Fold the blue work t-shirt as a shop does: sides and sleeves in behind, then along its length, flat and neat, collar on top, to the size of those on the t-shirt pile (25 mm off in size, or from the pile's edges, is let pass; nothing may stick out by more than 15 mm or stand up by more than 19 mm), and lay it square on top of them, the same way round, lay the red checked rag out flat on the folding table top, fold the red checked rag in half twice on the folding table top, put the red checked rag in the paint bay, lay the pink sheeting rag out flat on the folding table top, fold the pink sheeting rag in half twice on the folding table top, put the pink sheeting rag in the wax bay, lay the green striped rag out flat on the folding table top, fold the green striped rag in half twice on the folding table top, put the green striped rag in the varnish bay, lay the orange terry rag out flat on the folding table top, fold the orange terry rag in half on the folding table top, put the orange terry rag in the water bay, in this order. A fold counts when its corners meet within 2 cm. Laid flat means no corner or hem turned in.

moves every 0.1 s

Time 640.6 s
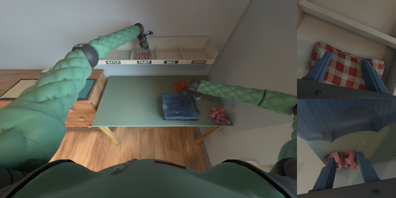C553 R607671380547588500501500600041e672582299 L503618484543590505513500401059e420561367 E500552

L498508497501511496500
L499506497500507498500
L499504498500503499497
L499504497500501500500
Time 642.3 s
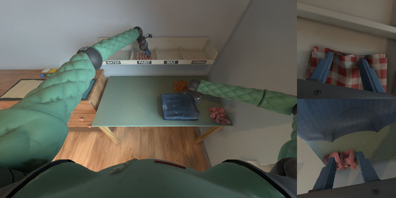C553 R607671380547588500501500600041e671583299 L503622484546589501500500400051e423564367 E500552

L498502498
L498502498499500500495
L498501498
hold
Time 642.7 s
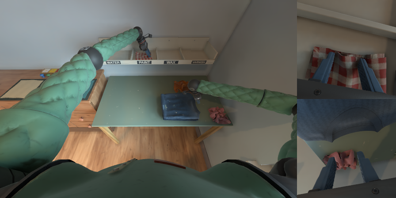C553 R607671380547588500501500600041e671583299 L503622484547588500500500400046e424564367 E500552

hold
L498501497500499501494
hold
L498502497500500500500
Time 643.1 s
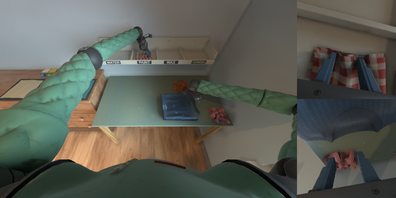C553 R607671380547588500501500600041e672583299 L503622484546589500501500400041e424564367 E500552

hold
L498501498500500500493
hold
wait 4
L499501498500499500492
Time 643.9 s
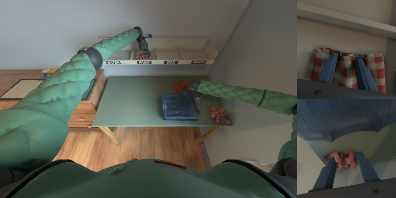C553 R607671380547588500501500600041e672583299 L503623484547588500500500400035e423564367 E500552

hold
hold
hold
L499501497500500501492
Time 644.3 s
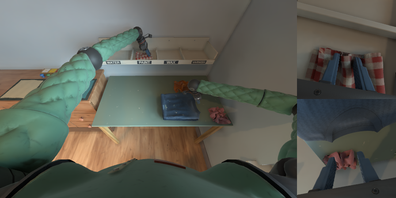C553 R607671380547588500501500600041e672583299 L503623484547588500501500400027e423564367 E500552

hold
hold
hold
L499501498500500500492
